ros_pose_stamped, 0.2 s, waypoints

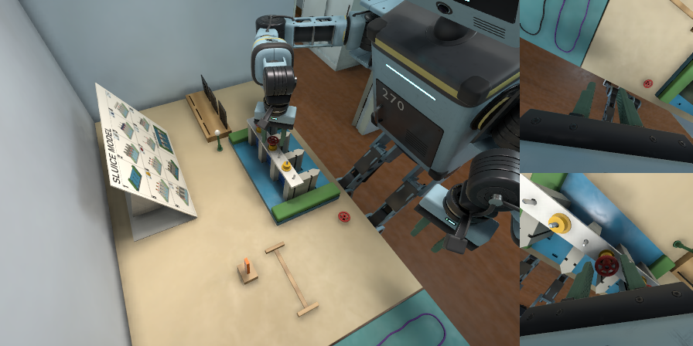R 483 -129 156, 1 0 -100, 79 -61 1, 45. L 366 327 233, -1 0 -100, 26 -97 0, 36. Base. Camera 789 382 757, -28 -54 -79, -90 44 1
right_pose: {position: {x: 0.4826, y: -0.1287, z: 0.1564}, orientation: {x: 0.897, y: 0.442, z: 0.002, w: 0.003}}
right_gripper: {position: 0.0450}
left_pose: {position: {x: 0.3660, y: 0.3268, z: 0.2326}, orientation: {x: 0.992, y: 0.129, z: -0.004, w: 0.001}}
left_gripper: {position: 0.0360}
base: {forward: 0.0000, left: 0.0000, turn_left: 0.000}

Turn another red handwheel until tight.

right_pose: {position: {x: 0.4825, y: -0.1286, z: 0.1565}, orientation: {x: 0.896, y: 0.444, z: 0.003, w: 0.005}}
right_gripper: {position: 0.0420}
left_pose: {position: {x: 0.3659, y: 0.3268, z: 0.2327}, orientation: {x: 0.992, y: 0.129, z: -0.004, w: 0.001}}
base: {forward: 0.0001, left: 0.0000, turn_left: 0.000}
